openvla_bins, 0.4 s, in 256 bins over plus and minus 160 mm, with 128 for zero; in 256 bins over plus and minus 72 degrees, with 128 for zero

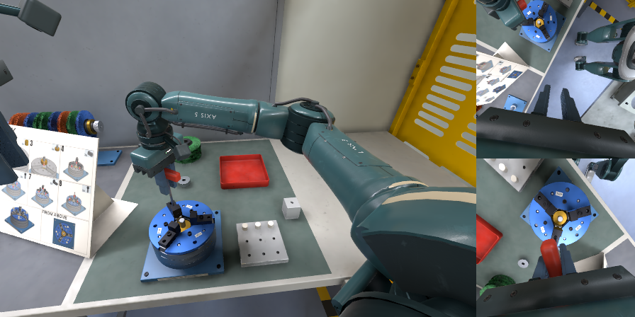R -168 66 522, 0 82 57, -45 51 -73, 17. L -248 7 232, 0 82 57, 37 53 -76, 22. Base. Head -37 34. Camera 516, 0 -82 -57

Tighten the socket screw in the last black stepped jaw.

128 129 128 128 191 171 0 128 128 128 128 128 128 51 128 128 128 128 128
